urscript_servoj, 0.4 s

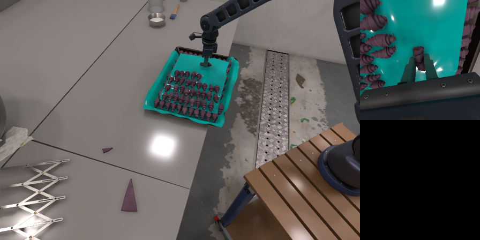R joints -10 39 6 95 -5 47 -37, 884 106 906, 0 0 -100, 81 -58 0, 19. Camera 128 677 1630, 53 -30 -79, -47 -88 2
servoj([-0.1703, 0.6846, 0.1042, 1.6502, -0.0860, 0.8140, -0.6402])
rq_move(211)

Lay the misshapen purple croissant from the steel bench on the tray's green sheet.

servoj([-0.1730, 0.6999, 0.0981, 1.6567, -0.0942, 0.7880, -0.6356])
rq_move(160)
